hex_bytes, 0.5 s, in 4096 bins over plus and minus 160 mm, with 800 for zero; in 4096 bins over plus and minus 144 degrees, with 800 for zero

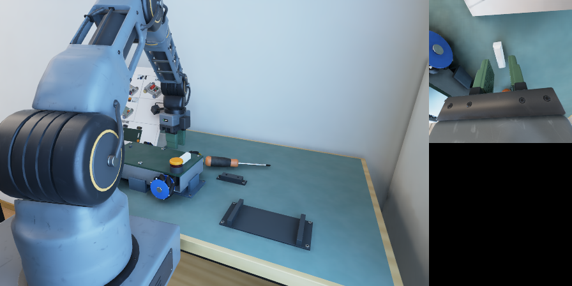R -116 315 824, 1 100 -1, 49 1 87, 28. Base. Camera 362, 1 35 94, 100 -3 0

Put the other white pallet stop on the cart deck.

80C80083B800800800B30800800800
